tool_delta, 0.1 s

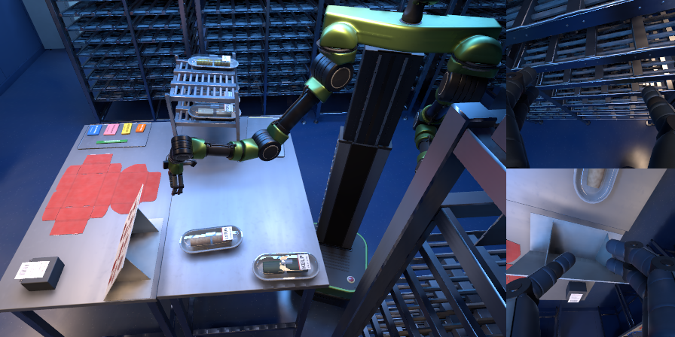R -321 938 858, -15 96 -23, 48 -13 -87, 34, tips 0 -26 145, 12 25 146, -12 25 147. L 669 965 667, 25 51 -82, -94 34 -8, 116, tips 0 68 146, 12 -66 147, -12 -66 147. Base. Camera 1289, 0 69 72, 100 0 0

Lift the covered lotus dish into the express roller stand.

R542517552503500510500t500500500i500500500m500500500 L500500500500500500499t500499500i500500500m500500500 B500500500
